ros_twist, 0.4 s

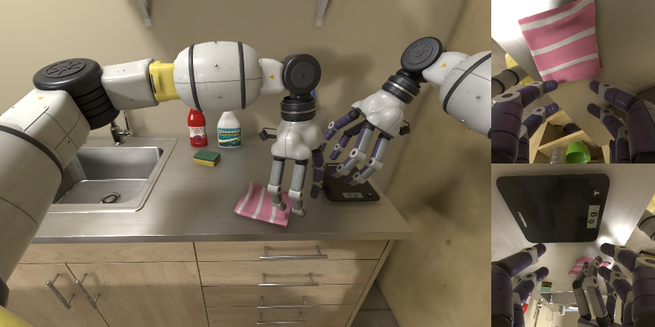R 830 -5 1021, -18 44 -88, -93 -37 0, 120, tips 30 -72 235, 29 73 235, -29 72 235, -29 -72 235. L 683 78 968, -7 -14 -99, 97 -23 -4, 68, tips 30 47 235, 29 -47 234, -29 -47 234, -29 46 234. Camera 155 33 1406, 78 31 -54, 37 -93 0

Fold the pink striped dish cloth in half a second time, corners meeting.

right_twist: {linear: {x: 0.000, y: 0.000, z: 0.000}, angular: {x: 0.00, y: 0.00, z: 0.00}}
right_gripper: {position: 0.120}
right_thumb: {thumb_x: 0.000, thumb_y: 0.000, thumb_z: 0.000}
right_index: {index_x: 0.000, index_y: 0.000, index_z: 0.000}
right_middle: {middle_x: 0.000, middle_y: 0.000, middle_z: 0.000}
right_ring: {ring_x: 0.000, ring_y: 0.000, ring_z: 0.000}
left_twist: {linear: {x: 0.000, y: 0.000, z: -0.012}, angular: {x: 0.00, y: 0.00, z: 0.00}}
left_gripper: {position: 0.067}
left_thumb: {thumb_x: 0.000, thumb_y: 0.000, thumb_z: 0.000}
left_index: {index_x: 0.000, index_y: 0.000, index_z: 0.000}
left_middle: {middle_x: 0.000, middle_y: 0.000, middle_z: 0.000}
left_ring: {ring_x: 0.000, ring_y: 0.000, ring_z: 0.000}
